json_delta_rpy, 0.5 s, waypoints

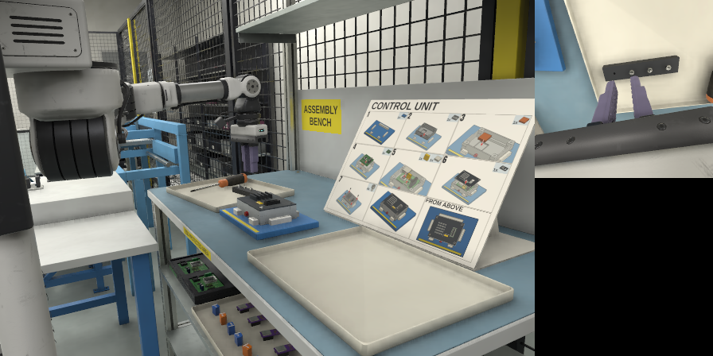R 779 277 940, -1 -1 -100, 1 100 -1, 20. Base. Camera 48 -628 1145, 65 74 -20, 75 -66 -5

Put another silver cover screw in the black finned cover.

{"arm": {"position": {"x": 6.7, "y": 12.2, "z": -52.6}, "rotation": {"roll": 0.4, "pitch": -0.3, "yaw": 3.5}}}
